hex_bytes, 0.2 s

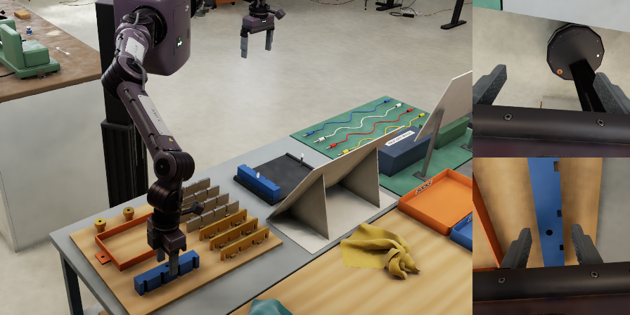R -133 900 945, -1 100 0, 62 0 -79, 50. L 97 584 1670, 0 100 1, -71 1 -70, 110. Base. Camera 962, 2 52 85, 100 -5 0

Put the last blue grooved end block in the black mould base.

8058018CD8008008008BD800800800800800800000800800800
